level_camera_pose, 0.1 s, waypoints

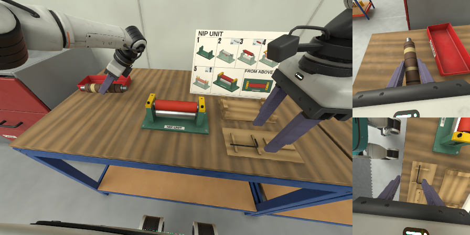R 225 242 178, 0 100 0, 12 0 99, 70. L -320 286 463, -70 71 1, 1 0 100, 39. Base. Head 6 46. Camera 375, 0 72 70, 100 0 0
R556560295500600500512500599070 L420571366430571501501500600039 B500500500 E500500

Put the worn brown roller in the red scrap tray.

R557560294500600500512500599070 L419571365430571501500500600024 B500500494 E500499
